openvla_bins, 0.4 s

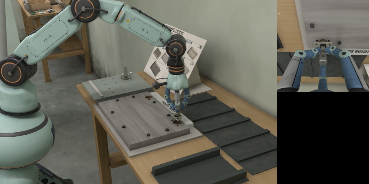R 153 61 1333, 6 91 41, 10 -42 90, 14, tips 0 -14 146, 13 7 146, -14 8 146. Base. Camera 699, -5 -91 -41

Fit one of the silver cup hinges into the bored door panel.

128 133 129 128 127 130 0 128 128 128 128 128 128 128 128 128 128 128 128
